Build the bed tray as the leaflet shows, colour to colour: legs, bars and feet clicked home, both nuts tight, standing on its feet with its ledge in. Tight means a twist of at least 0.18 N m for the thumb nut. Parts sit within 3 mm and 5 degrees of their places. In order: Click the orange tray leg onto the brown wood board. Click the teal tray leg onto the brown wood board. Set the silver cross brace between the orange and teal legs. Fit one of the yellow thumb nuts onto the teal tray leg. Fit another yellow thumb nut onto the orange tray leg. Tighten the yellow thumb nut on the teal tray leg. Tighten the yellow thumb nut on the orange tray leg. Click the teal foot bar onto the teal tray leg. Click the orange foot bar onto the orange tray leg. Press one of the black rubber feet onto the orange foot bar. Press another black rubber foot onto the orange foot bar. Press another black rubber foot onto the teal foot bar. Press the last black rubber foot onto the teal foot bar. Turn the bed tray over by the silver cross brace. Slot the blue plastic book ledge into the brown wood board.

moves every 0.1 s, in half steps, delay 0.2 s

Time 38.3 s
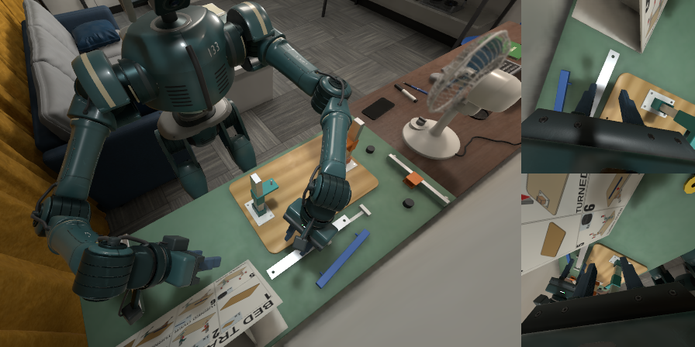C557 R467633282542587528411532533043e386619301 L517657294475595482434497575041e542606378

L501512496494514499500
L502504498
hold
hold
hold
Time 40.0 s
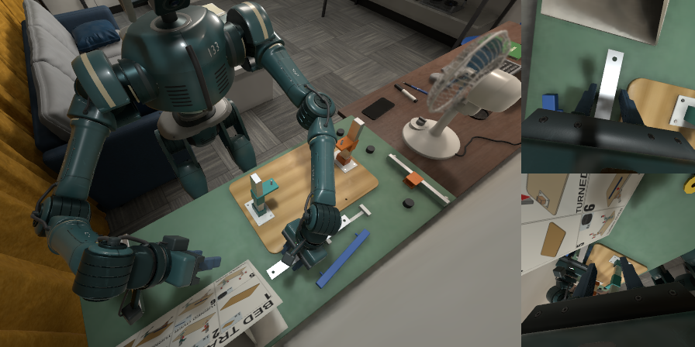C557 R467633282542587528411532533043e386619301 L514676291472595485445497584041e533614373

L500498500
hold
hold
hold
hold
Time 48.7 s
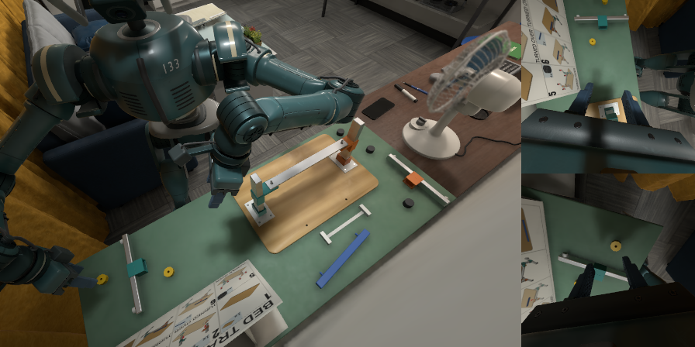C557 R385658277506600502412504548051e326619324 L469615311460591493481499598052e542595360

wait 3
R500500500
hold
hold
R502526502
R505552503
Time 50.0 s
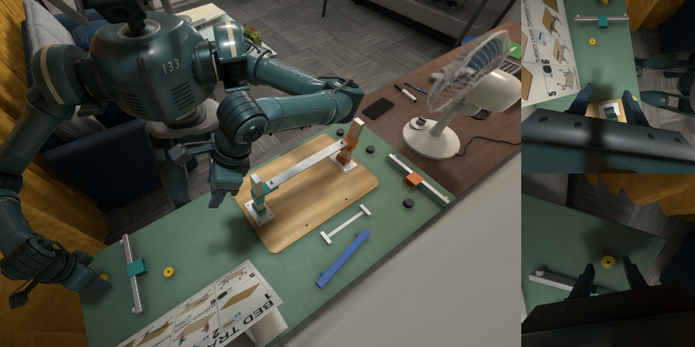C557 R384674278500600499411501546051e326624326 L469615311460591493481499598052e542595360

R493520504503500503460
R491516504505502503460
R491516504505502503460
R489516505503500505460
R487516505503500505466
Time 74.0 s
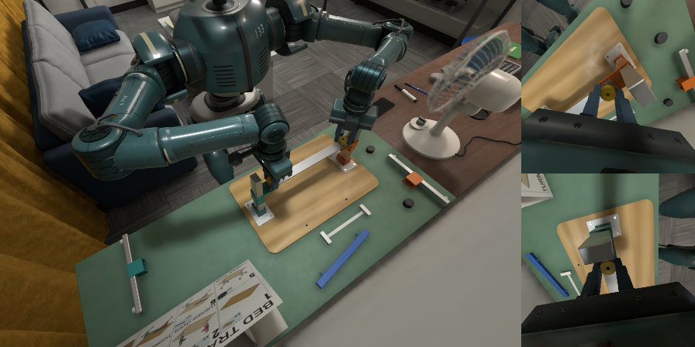C557 R501641334500600501447499585024e428582316 L556641369499600502594502465026e595598431

R500504500500500500514 L499504496498500500514
R500504500500500500510 L499506496498500500508
hold
hold
L500496502
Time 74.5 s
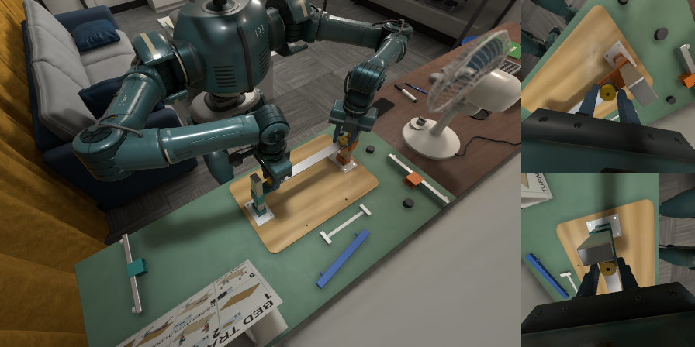C557 R501642334500600501448499585034e428582316 L556642368499600501594502465034e595598431

R500498500 L500496502
R500498502500474500500 L500498502500476500500
R500498502500432500500 L500498502500434500500e500490500
R500500500500404500500 L500500500502404502500
R500500500500396500500 L500500500502396502500
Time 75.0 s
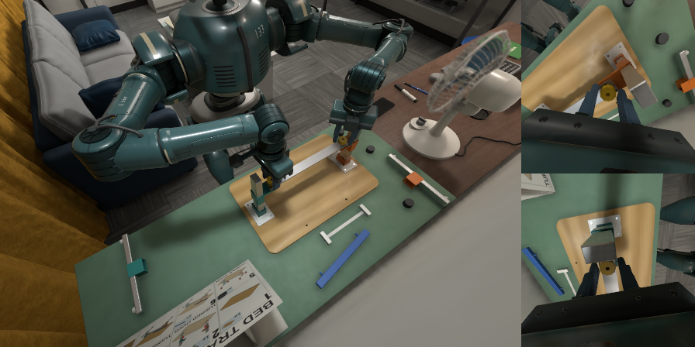C557 R501642335500600501429499570034e428583316 L556641369499600501599501487034e595597432

R500500500500394500500 L500500500500394500500
R500502500500392500500e500500500 L500500500500392500500
R500500500500392498500 L500500500502392500500
R500500500500394498500 L500500500502394500500
R500500500500394500500 L500500500502394500500
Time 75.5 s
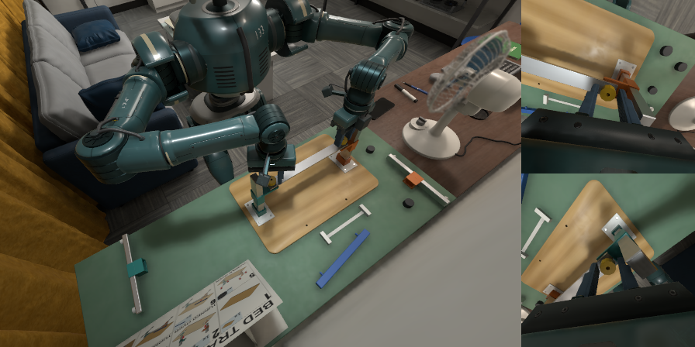C557 R501641335500600502403500478034e428584316 L556641369498600501564500577034e595597432

R502500500500394500500 L500500500500394500500
R500500500500394498500 L500500500500394500500e500494502
R498502500500394498500 L500500500502394500500
R500500500500392498500 L500500500502392500500
R500500500500394500500 L500502500500394500500
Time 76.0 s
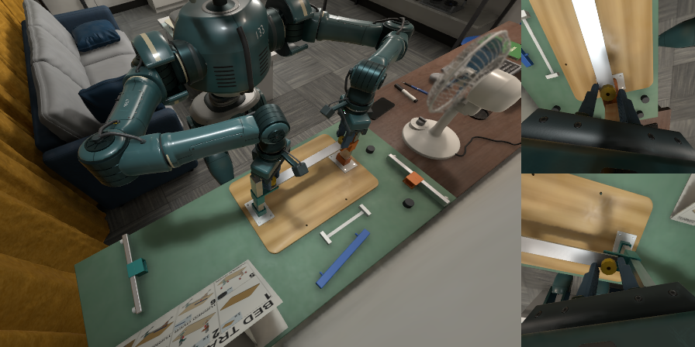C557 R501641335500600502467502406034e428586315 L556641369498600501469498595034e595596432

R500500500498394500500 L500500500500394500500
R500500500500392498500 L500500500502392500500
R500500500500392498500 L500500500502392500500e500494498
R500500498500394500500 L498500500500394500500
R500500500500394500500 L500500500500394500500
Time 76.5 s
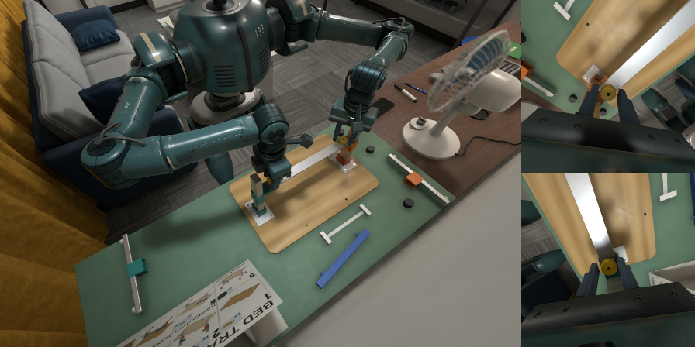C557 R501641335500600502563501422034e428588315 L556641369498600501403498524034e595596432

R500500500500394500500e500500500 L500502500502394500500
R500502500500394498500 L500500500502394500500
R502500500500394498500 L500500500500394500500e500490500
R500500500500394500500 L500500500500394500500
R500500500498392500500 L500500500502392500500
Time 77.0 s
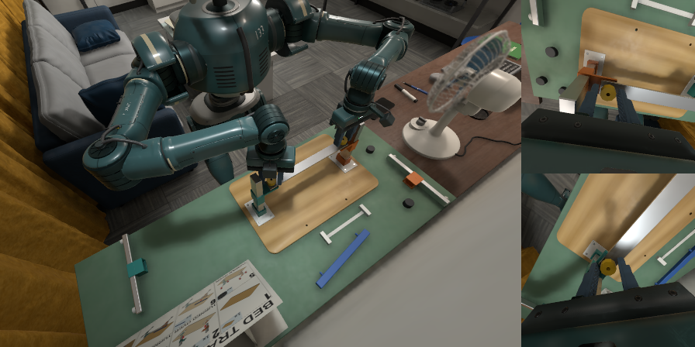C557 R501642335500600502599500511034e428590315 L556641369498600501427499431034e595596432

R500500500500394498500e500500500 L500500500502394500500
R500500500500394498500 L500500500502394500500
R500500500500394500500 L500500500500394500500
R500502500498392500500 L500500500500392500500
R500500500500418500500 L500500500502418500500
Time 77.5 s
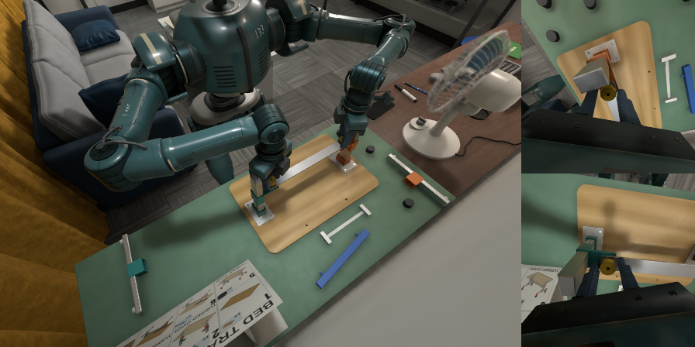C557 R501641335500600502543498590034e429591315 L556641369498600501520501402034e595595432

R498500500500460500500 L500500500502460500500
R500500500
hold
R500500500500502500466 L500500500500502500466
R500500500
hold
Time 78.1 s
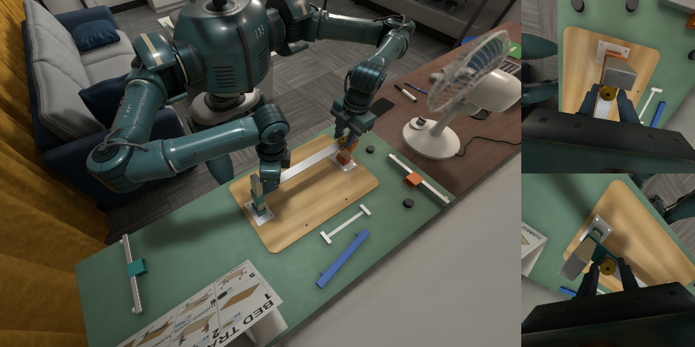C557 R501642335500600502507498600034e429591315 L556641369499600501555502416034e595595432

hold
hold
hold
R500500502500524500500 L500500500498524502500
R500500502500566500500e500494500 L500500500498566502500
R500500502500596500500 L500500500498596500500
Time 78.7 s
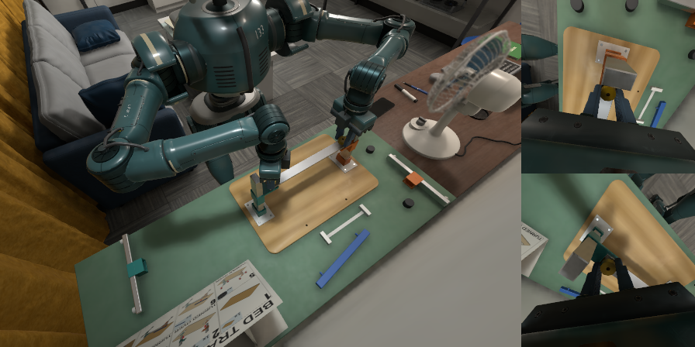C557 R501642335500600502510498600025e429591315 L556641369499600501552502415025e595595432

R500500502500606500500 L500500500498606498500
R500500500502606500500 L500500500498606500500
R500500500502606500500e502492502 L500500500498606500500
R500500502500606502500 L500500500498606500500
R500500502500606502500 L500500500498606500500
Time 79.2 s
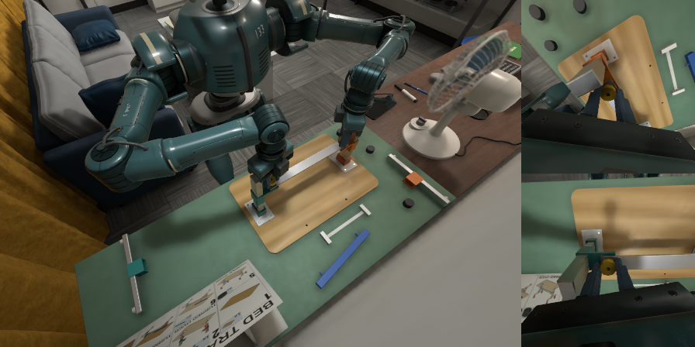C557 R501642335500600502584499554025e429590315 L556641369498600501465501406025e595596432

R500500500502608500500 L500500500498606500500
R500500500502608500500 L500500500498606500500
R500500500500606500500e498492500 L500500500498606500500
R500500500500606502500 L500500500498608500500e500498502
R500500500500606502500 L500500500500606500500
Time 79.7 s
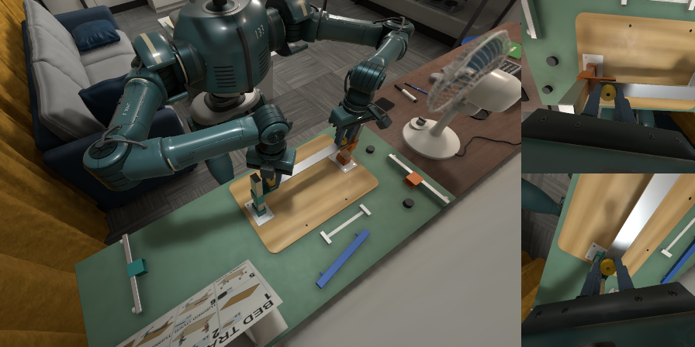C557 R501642335500600502590501457025e428589315 L556641369499600501402499480025e595597432

R500500500500608500500 L500500500500608500500
R500500500500606500500 L500500500500606502500
R500500502500606502500 L500500500498606502500
R500500502500608502500e502488502 L500500500498608500500
R500500502502606500500 L500500500498606500500e500496500
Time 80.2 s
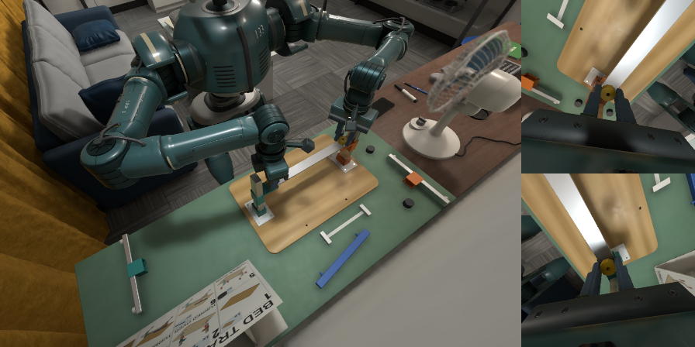C557 R501642334500600501511501401025e429588315 L556641369498600501431498572025e595597432

R500500502502606500500 L500500500500606500500
R498500502502606502500 L500502500500606500500
R500500502502606502500 L500502500498606500500
R500500502500606500500 L500502500498608500500
R500500502500608500500 L500502500498608500500
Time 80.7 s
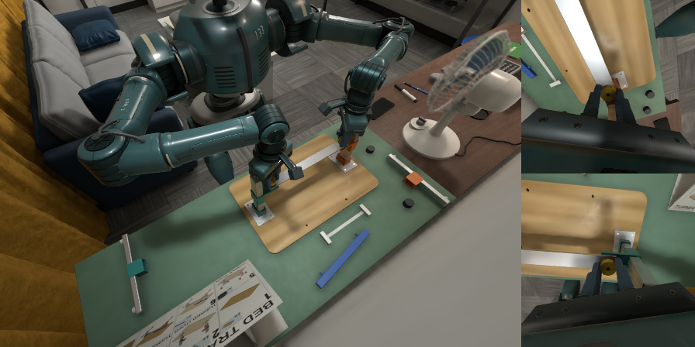C557 R501642334500600502422501437025e428585315 L556641369498600501524499597024e595597432

R500500500502608500500 L500502500498608500500
R500500502500608502500e500488502 L500502500498608500500e499496504
R500500502500606502500 L500502500498606500500
R500500502502582500500 L500502500500582500500
R500500502502540500500 L500502500500540500500
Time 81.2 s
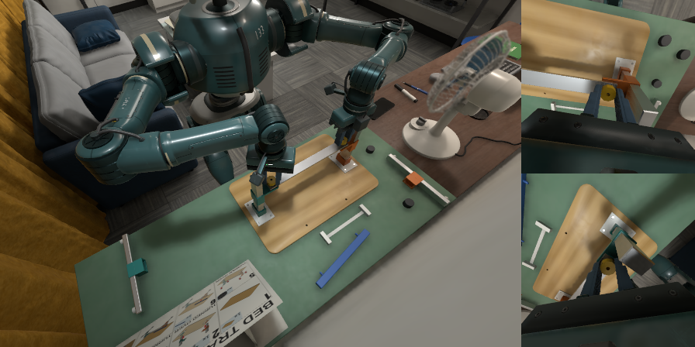C557 R501642335500600501406500533024e428583316 L556641369499600501595501531024e595597432

hold
hold
R500500502502544500500 L500502500500544500500
R500500502502582502500 L500502500498582500500
R500500502502560502500 L500502500498560502500
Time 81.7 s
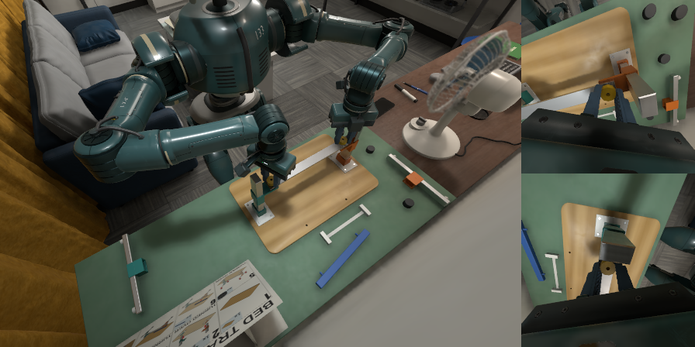C557 R501642335500600501421499561024e428583316 L556641369499600501600501499024e595597431

hold
R500500502502504500500 L500502500500504500500
hold
hold
R500500502500498500514 L500502500500498500514
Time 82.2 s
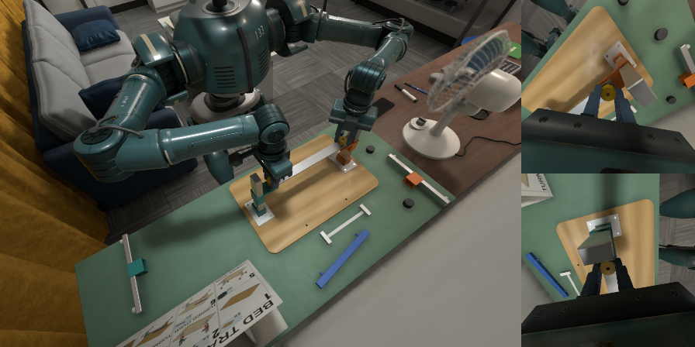C557 R501642334500600501448499585024e428583316 L556641369498600501593502464024e595597432

R500500502500498500510 L500502500500498500510
hold
hold
R500500498502492500500 L500498500500492500500
R500500498500456500500 L500498500500456500500
